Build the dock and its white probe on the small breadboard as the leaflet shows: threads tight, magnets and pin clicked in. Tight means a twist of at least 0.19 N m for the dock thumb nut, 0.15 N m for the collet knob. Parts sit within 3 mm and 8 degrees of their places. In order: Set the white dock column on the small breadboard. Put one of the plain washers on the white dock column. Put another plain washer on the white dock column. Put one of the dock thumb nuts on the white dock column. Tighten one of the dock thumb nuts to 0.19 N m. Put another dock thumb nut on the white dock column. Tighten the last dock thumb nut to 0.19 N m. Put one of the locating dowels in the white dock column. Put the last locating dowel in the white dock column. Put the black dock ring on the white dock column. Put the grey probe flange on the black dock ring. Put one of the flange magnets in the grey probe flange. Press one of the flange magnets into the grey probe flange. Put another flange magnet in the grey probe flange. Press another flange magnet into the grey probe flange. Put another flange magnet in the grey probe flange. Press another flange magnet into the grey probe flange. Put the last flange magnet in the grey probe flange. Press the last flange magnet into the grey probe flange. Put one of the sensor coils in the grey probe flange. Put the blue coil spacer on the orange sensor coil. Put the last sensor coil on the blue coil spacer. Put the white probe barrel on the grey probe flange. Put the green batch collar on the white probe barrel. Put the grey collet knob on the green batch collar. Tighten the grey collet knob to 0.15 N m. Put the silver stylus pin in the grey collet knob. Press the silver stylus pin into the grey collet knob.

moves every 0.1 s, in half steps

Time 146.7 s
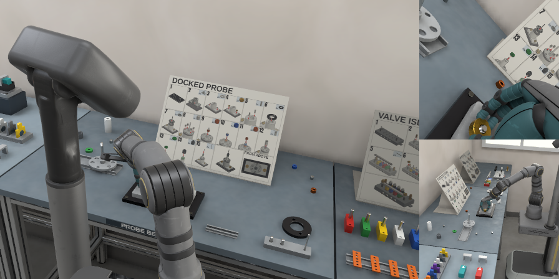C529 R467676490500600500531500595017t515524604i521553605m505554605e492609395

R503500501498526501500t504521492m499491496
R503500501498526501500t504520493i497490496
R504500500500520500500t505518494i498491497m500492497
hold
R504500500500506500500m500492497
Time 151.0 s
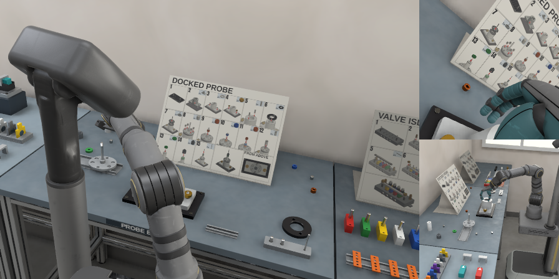C529 R467656490500600500558500582036t513515605i520564606m506564606e488610396

hold
hold
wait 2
B501506500
B503517500
B505531500
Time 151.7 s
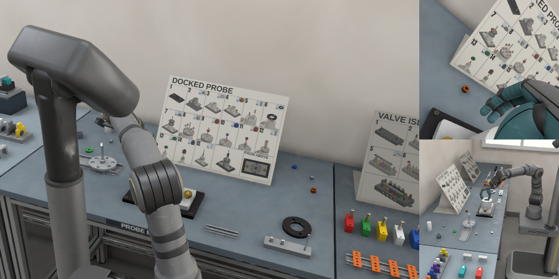C529 R465654491500600500558500582036t513515605i520564606m506564606e485611398

B506544500
B507554500
R498500501 B509562501
B510567501
B510570501
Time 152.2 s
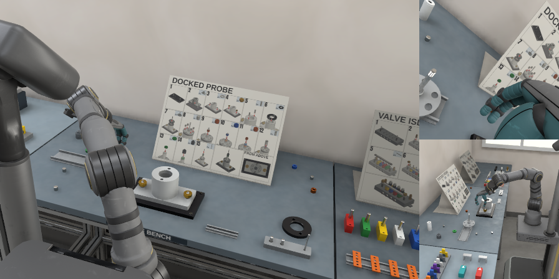C529 R440655502500600500558500582036t513515605i520564606m506564606e460611408

B510569500
B510565500
B509559500
B507550500
B505540500
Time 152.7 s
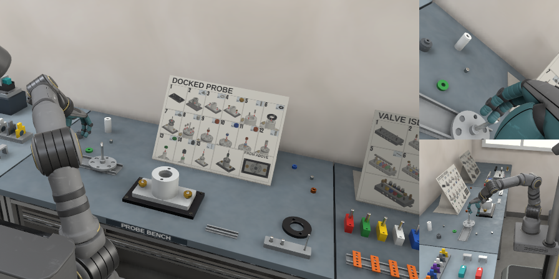C529 R411655515501600500558500582036t513515605i520564606m506564606e432610421

B504527500
B502514500
hold
hold
hold
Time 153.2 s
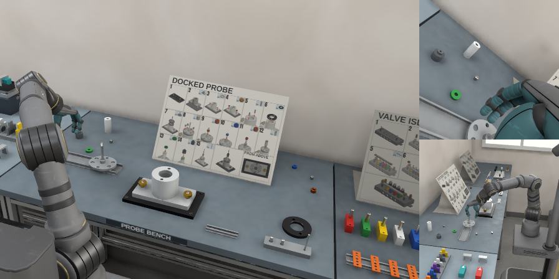C529 R405655517500600500558500582036t513515605i520564606m506564606e425610424

hold
R501480502t500505500i500495500m500495500
R503458501t500506500i500494500m500494500
R503442501t500506500i500494500m500494500
R502440499t500505499i500497499m500498499
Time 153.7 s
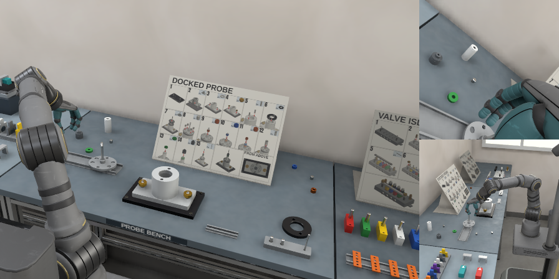C529 R404650518500600500558500582025t513520605i520558606m506558606e425611424

R502456499t501513497i499493499m499494498
Rt500501500i500499500m500499500
Rt499497501
Ri500503500
R503498501
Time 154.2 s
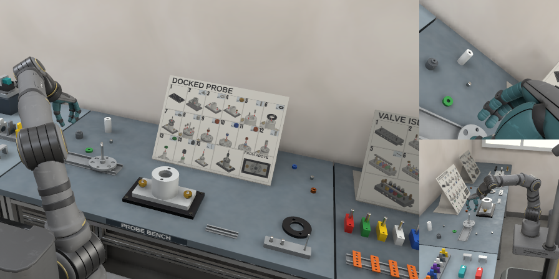C529 R404645517501600500558500582021t513522605i520556605m506556605e425611425

Rt500499500
hold
R505500502
R514502504497500499500
R524506507496500500500
R541510512491500500500
R556514516488500499500
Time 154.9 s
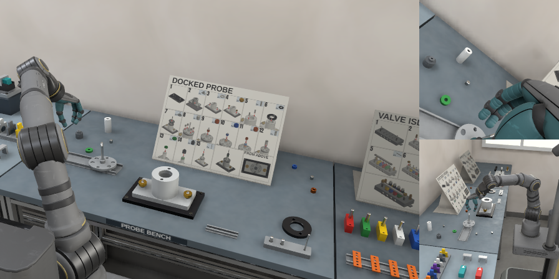C529 R406645518501600498558501582022t513522605i520557605m506557605e425611425

R574516520486498499500
R588520521482498500500
R604524522480498501500e525502525
R620526520479498502500e531502529
R634528517480496504500e538502529
